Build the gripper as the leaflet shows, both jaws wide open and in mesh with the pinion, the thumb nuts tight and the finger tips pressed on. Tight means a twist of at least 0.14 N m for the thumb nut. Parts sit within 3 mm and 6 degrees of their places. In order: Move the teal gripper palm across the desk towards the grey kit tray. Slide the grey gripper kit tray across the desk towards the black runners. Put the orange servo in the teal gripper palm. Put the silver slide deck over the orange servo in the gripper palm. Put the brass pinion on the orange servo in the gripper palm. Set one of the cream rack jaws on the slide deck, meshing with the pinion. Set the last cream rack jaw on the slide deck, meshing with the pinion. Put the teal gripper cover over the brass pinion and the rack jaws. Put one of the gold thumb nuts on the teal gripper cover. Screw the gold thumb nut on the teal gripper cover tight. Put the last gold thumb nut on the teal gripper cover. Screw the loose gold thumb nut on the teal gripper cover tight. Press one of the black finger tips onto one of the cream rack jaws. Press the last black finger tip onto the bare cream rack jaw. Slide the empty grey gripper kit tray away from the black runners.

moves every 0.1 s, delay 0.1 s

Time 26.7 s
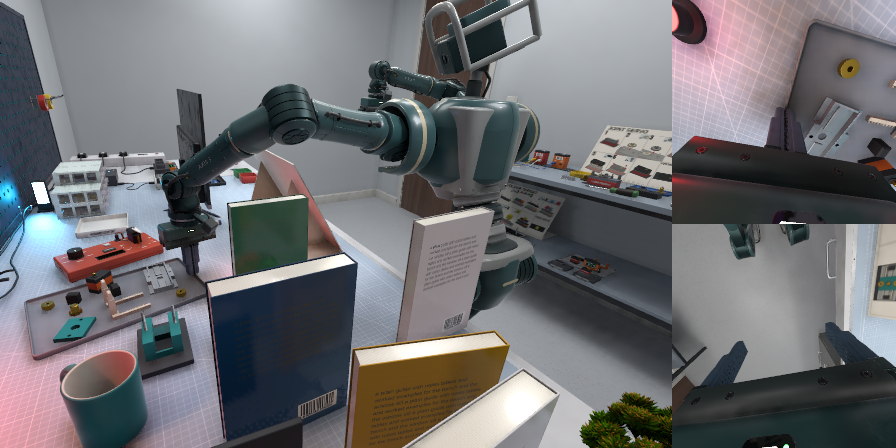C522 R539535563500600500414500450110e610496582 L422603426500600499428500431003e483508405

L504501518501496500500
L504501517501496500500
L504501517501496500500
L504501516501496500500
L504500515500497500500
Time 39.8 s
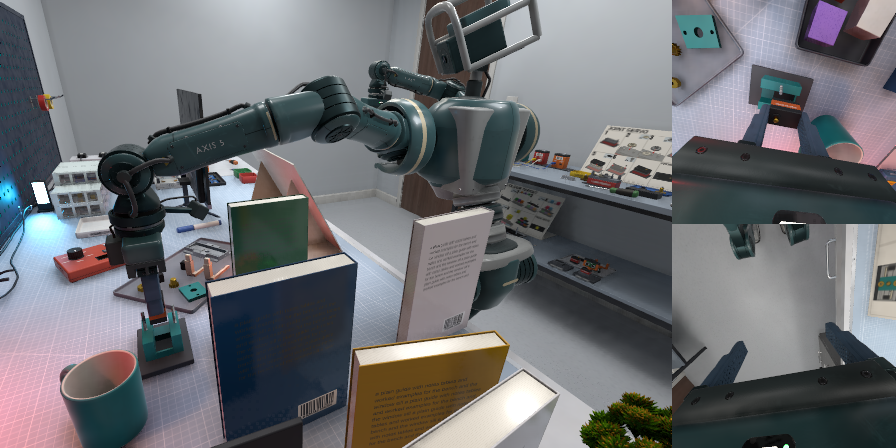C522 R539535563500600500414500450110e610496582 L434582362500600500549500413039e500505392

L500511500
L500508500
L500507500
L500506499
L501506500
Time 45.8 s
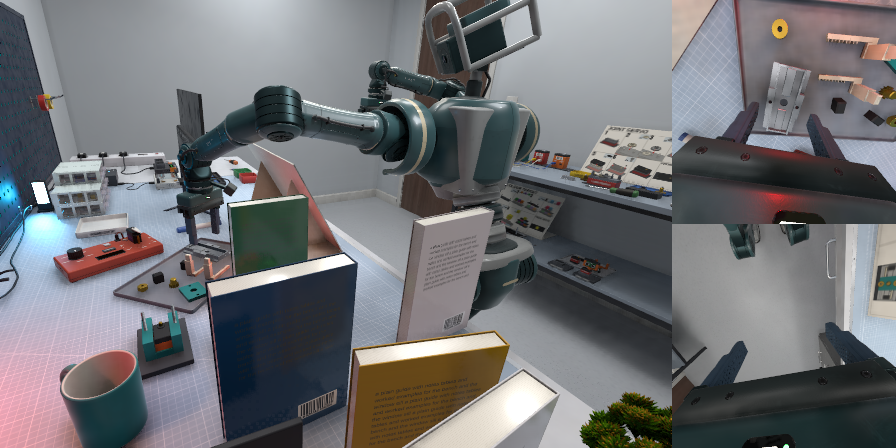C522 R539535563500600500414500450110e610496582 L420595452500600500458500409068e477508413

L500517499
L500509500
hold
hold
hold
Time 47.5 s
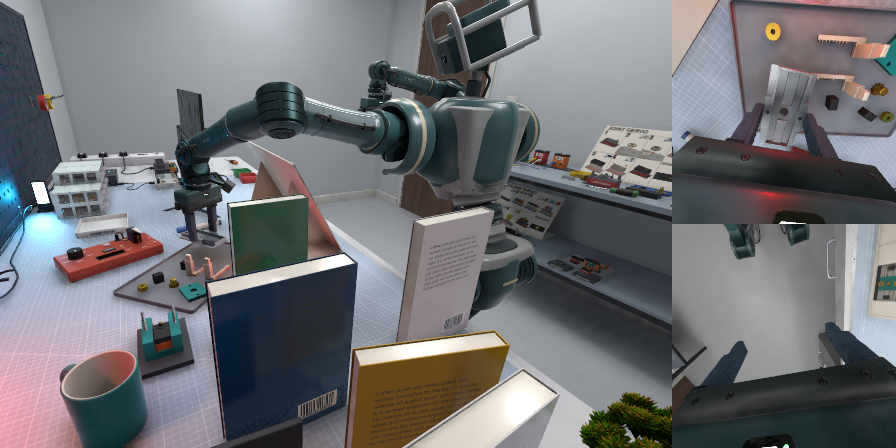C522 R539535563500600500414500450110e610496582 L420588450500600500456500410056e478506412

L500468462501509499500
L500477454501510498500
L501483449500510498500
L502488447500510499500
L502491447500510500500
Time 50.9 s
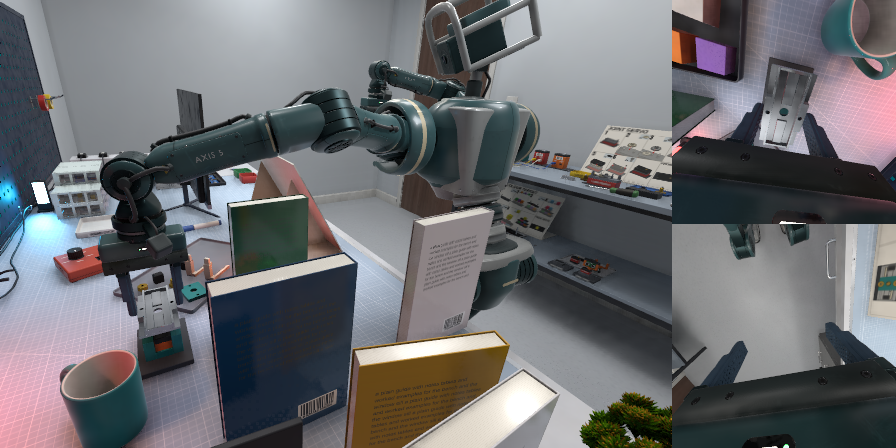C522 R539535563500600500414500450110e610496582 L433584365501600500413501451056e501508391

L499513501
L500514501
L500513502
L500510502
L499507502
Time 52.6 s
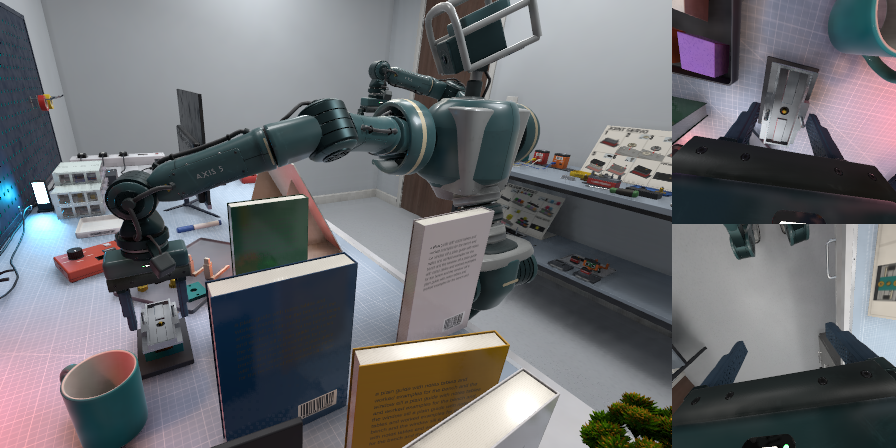C522 R539535563500600500414500450110e610496582 L433590366501600501413501451065e500512391

L497466507499493500500
L493464517499489500500
L489469529500485500500
L485478539500483500500
L484486544500483500500e490484512
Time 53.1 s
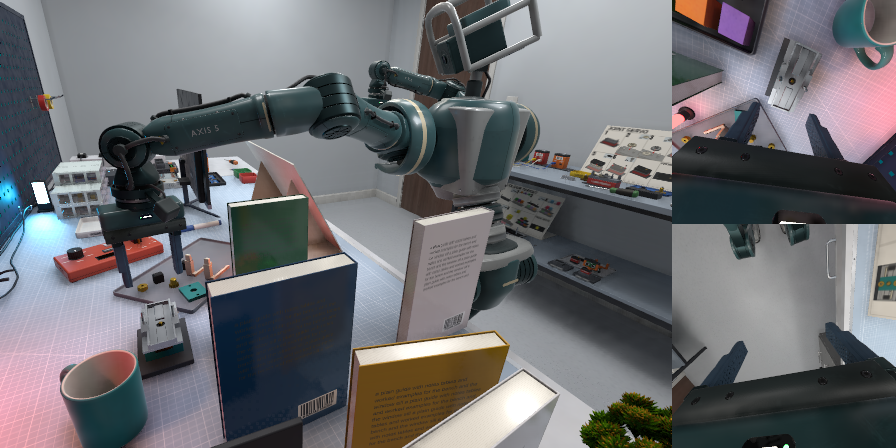C522 R539535563500600500414500450110e610496582 L429573375500600500424500435065e501503392

L485496546500483500500
L486504544500483500500
L486512544500483500500
L487518544501483500500
L489523540501484501500
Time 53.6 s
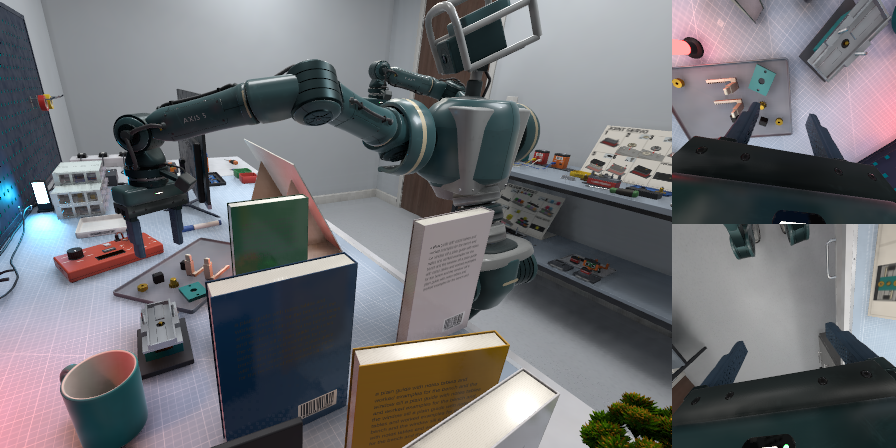C522 R539535563500600500414500450110e610496582 L420574398501600499448500415065e494498399

L491528534501484501500
L494528524501487500500
L497525511500491500500
L499516502500495500500
L500507500
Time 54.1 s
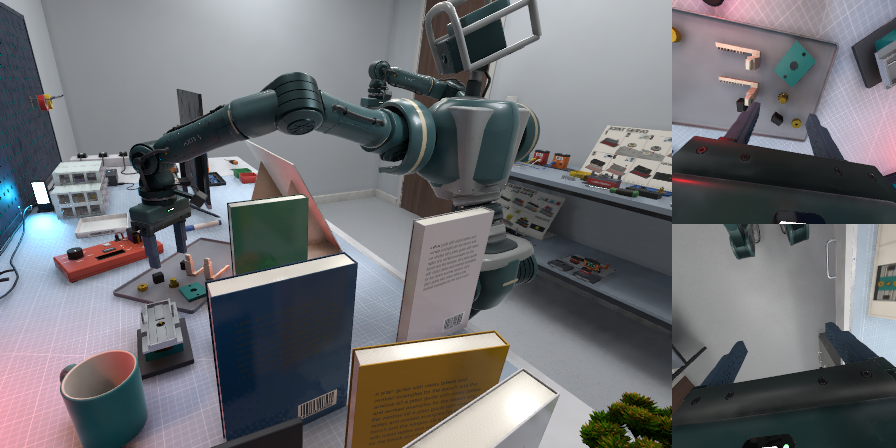C522 R539535563500600500414500450110e610496582 L416588411500600500469500405065e486503403

hold
hold
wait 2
L500500500500500500463
hold
hold
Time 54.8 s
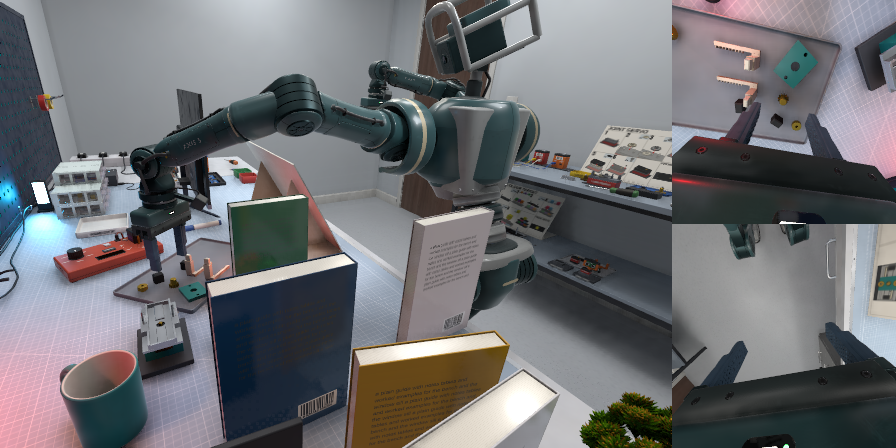C522 R539535563500600500414500450110e610496582 L416589411500600500469500405059e486504404

hold
hold
hold
hold
hold
L500504500
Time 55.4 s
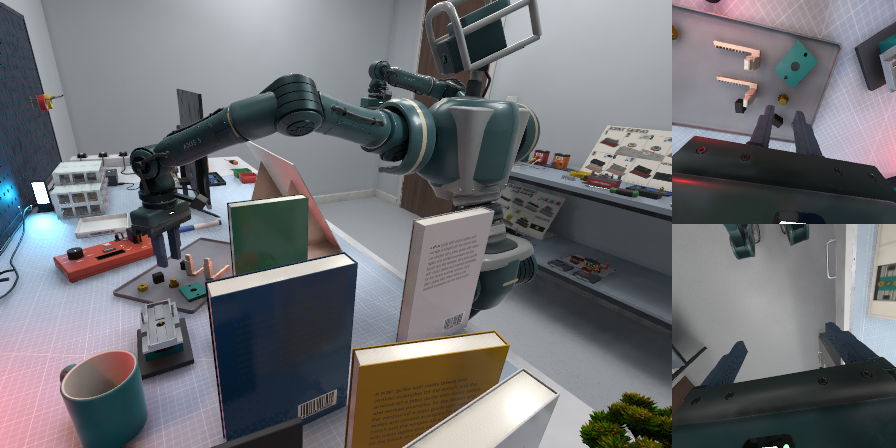C522 R539535563500600500414500450110e610496582 L416589411500600500469500405028e486504404

L500511501
L500518501
L500522501
L500522500
L500519500
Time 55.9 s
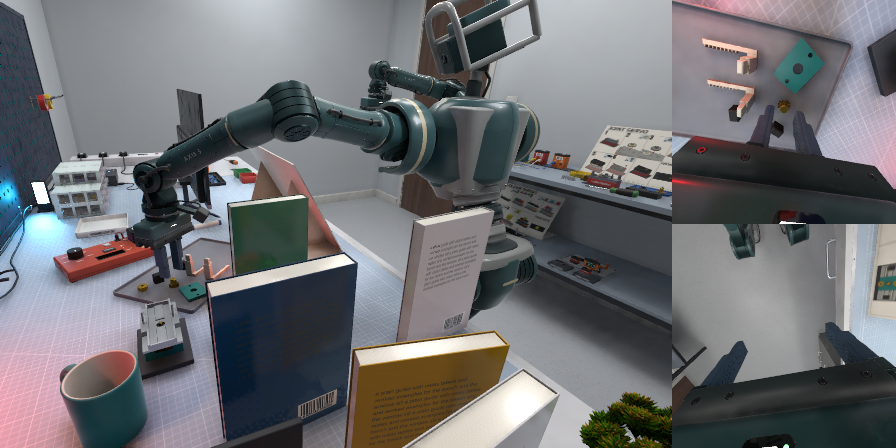C522 R539535563500600500414500450110e610496582 L416597412501600500469500405028e484506405

L500512500500500501500
L500505501
L500501500
hold
hold
L500500500500500500472
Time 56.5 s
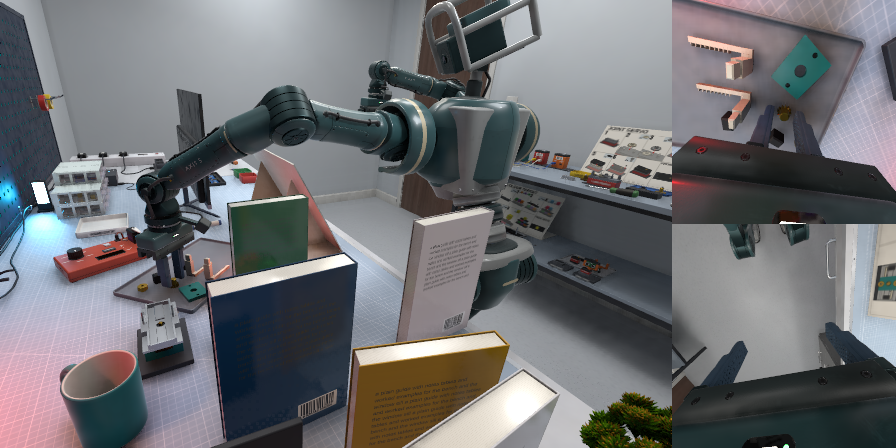C522 R539535563500600500414500450110e610496582 L416601412500600500469500405028e482508406

hold
hold
hold
hold
hold
L500494500
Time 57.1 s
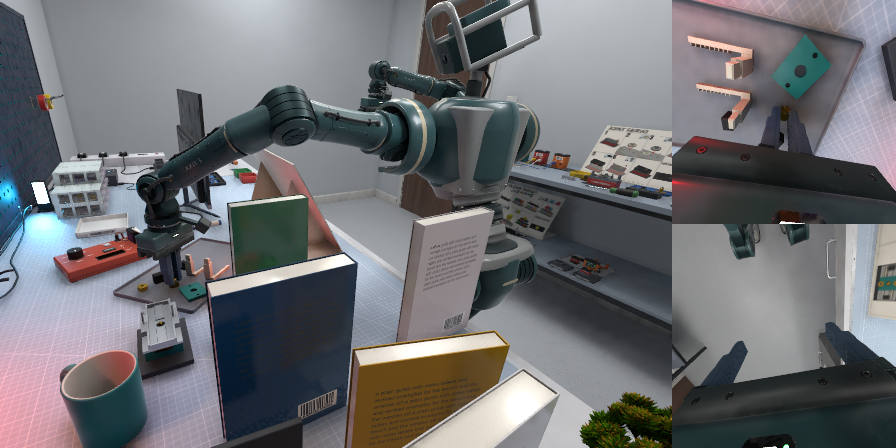C522 R539535563500600500414500450110e610496582 L416601412500600500469500405011e482508406

L500484500500498500500
L501473495499494500500
L503463487499489500500
L505458480499485501500
L508457474498483502500
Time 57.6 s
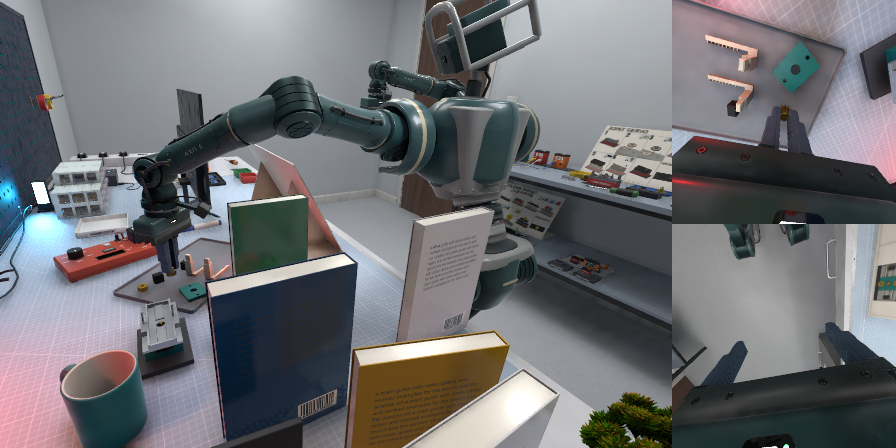C522 R539535563500600500414500450110e610496582 L417591409500600499477499403011e486504403

L511459469498482501500e520475493
L514462465499483501500
L515468461500483501500
L516477457501483500500
L516489455502483499500
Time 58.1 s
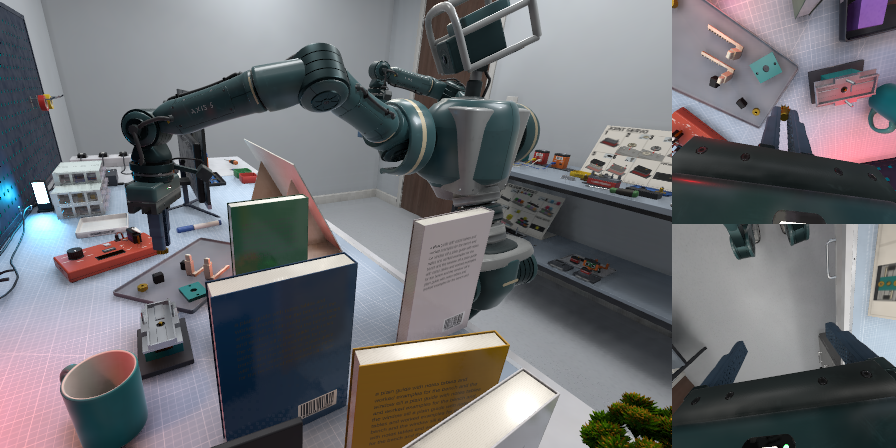C522 R539535563500600500414500450110e610496582 L424570392498600496510497401011e497492399

L515502453502482499500
L512514456502483499500
L509523461501484499500
L506526472501487499500
L503524485500491499500
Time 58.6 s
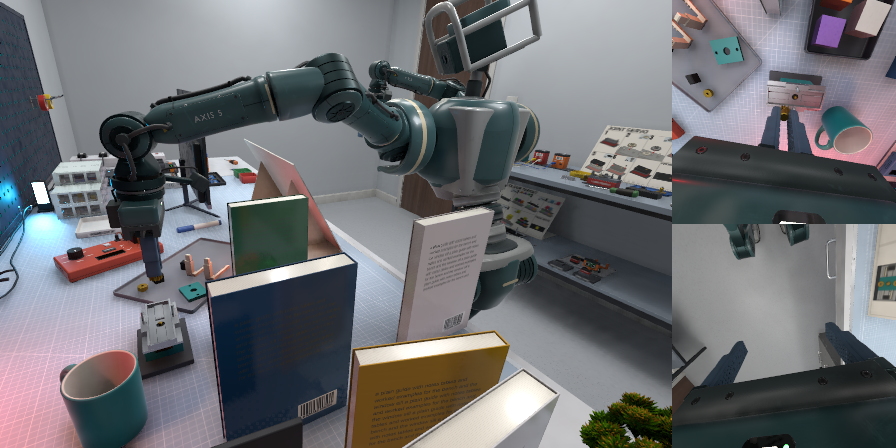C522 R539535563500600500414500450110e610496582 L432572369500600500540500409011e501498394

L501517495500495500500
hold
L500501500
hold
hold
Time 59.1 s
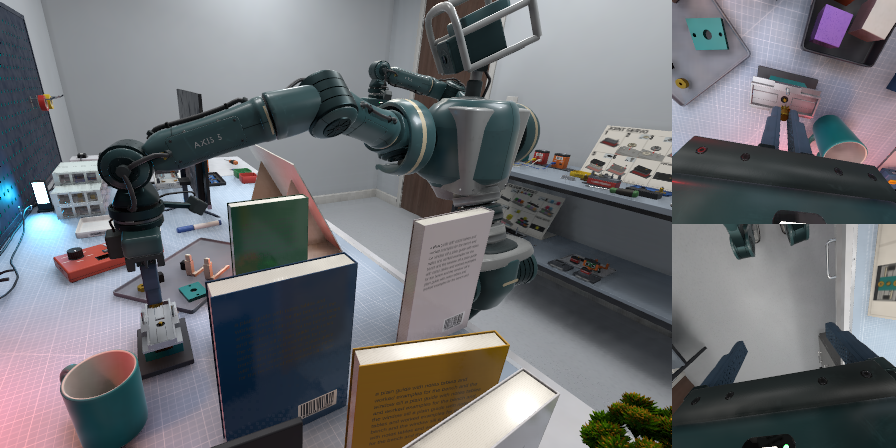C522 R539535563500600500414500450110e610496582 L433580365500600501548501412011e499502393

hold
L501508500
L501517500499499500500
L500520500e495505502
L499517500
L500511499
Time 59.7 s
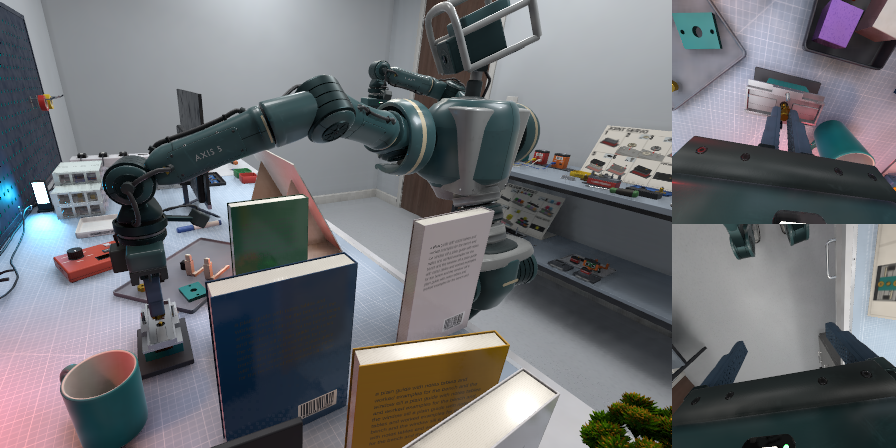C522 R539535563500600500414500450110e610496582 L433586365500600500549500413011e498504394

L500507500
L500505500
L500507501
L500509501
L500511501
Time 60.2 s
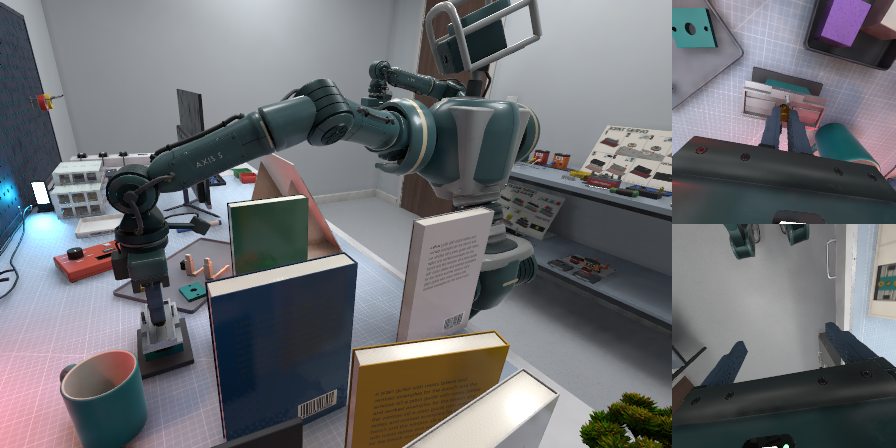C522 R539535563500600500414499450110e610496582 L433588364499600500549500413011e497506394

L500512501
hold
hold
hold
hold
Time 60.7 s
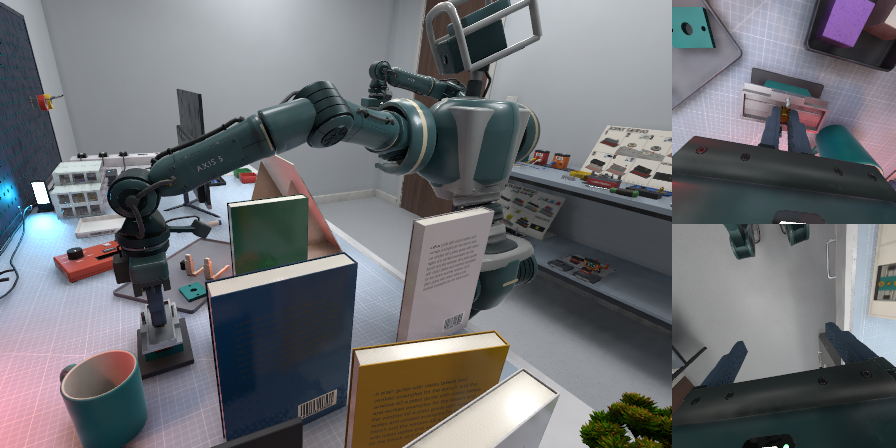C522 R539535563500600500414499450110e610496582 L433590364499600500549500413012e497507394

L500503500
L500501500
L500498500
L500496501
hold
L499497500
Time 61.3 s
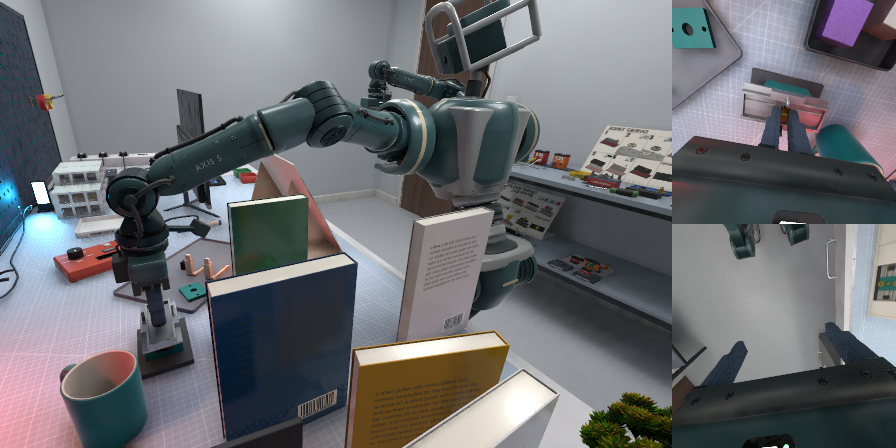C522 R539535563500600500414500450110e610496582 L433589365500600500549500413012e497506394

hold
hold
hold
L500502500
L501505500
hold
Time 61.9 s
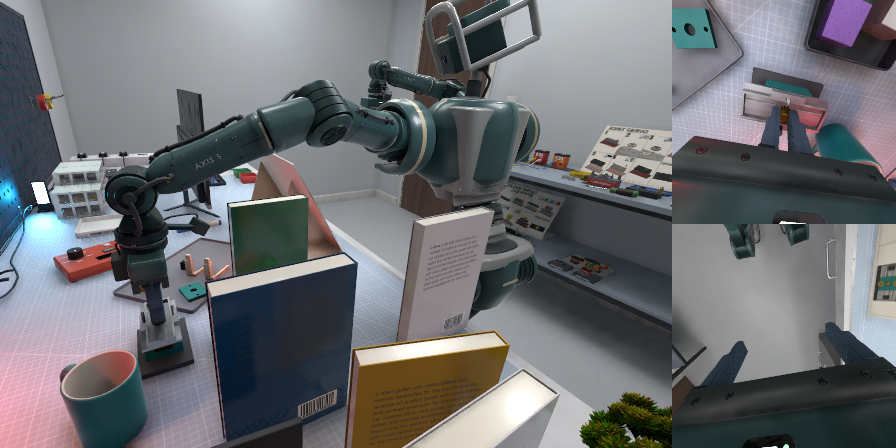C522 R539535563500600500414500450110e610496582 L433589365500600500549500413012e497506394

hold
hold
L500501500500500499514
L500501500500500499512
hold
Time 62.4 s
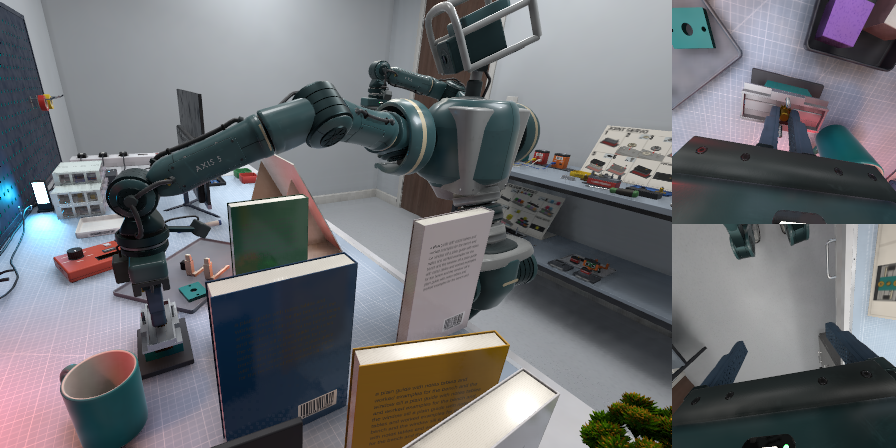C522 R539535563500600500414500450110e610496582 L433590365500600500549500413019e497506394

hold
L500495500
L500486500
L500476505500497500500
L499469515500492500500
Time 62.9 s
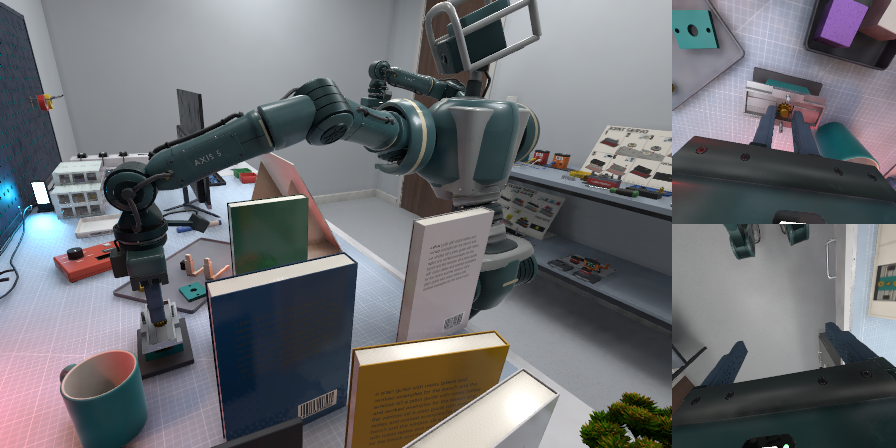C522 R539535563500600500414500450110e610496582 L433586365501600500550500413024e497505394

L496471527500487500500
L493479539500484500500
L493488547500483499500e496477513
L495493550500483499500e495479514
L499498550500483500500e497481513
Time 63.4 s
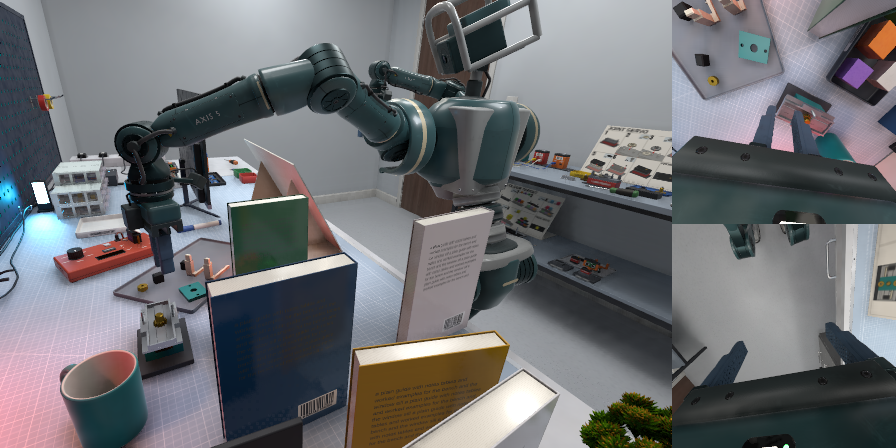C522 R539535563500600500414500450110e610496582 L430575383501600499570498429024e499493398

L502502550501483500500
L505506550501483500500
L508511549501483501500
L510517546501483501500
L509523541501483501500
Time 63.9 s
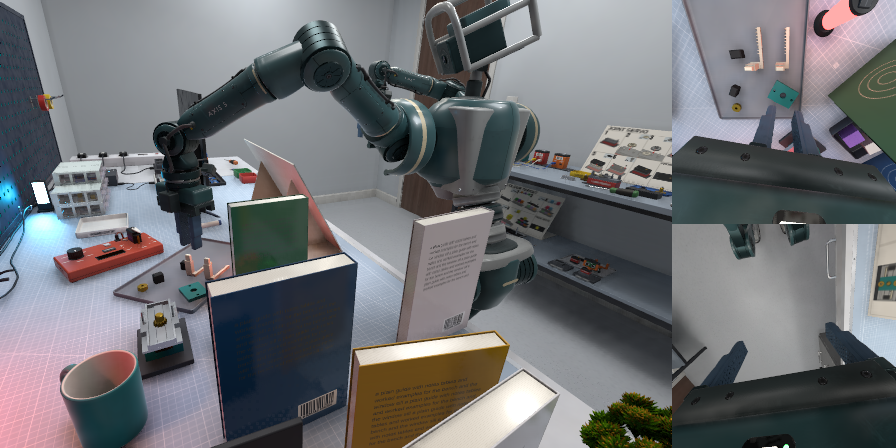C522 R539535563500600500414500450110e610496582 L431578410501600500589499454024e496484404

L506525530500486500500
L503522514500491500500
L501516504
hold
hold
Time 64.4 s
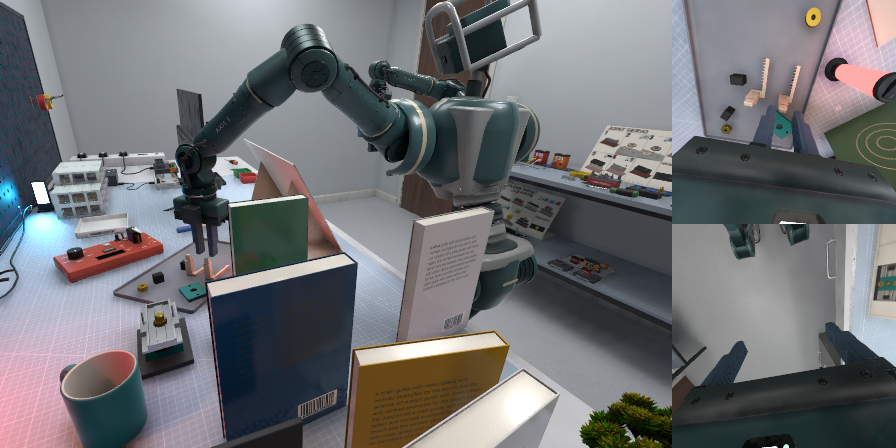C522 R539535563500600500414500450110e610496582 L433588420500600500596500471024e491485409

hold
L500500500500499500500
hold
L500500500
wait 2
L499506499
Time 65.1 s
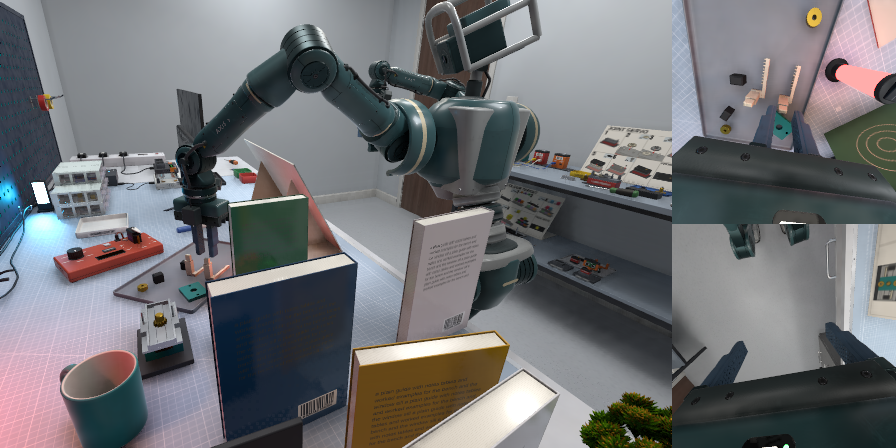C522 R539535563500600500414500450110e610496582 L433588420500600500596500471024e491485409

L498513499
L499518500
L501520501
L500517500
L499514500
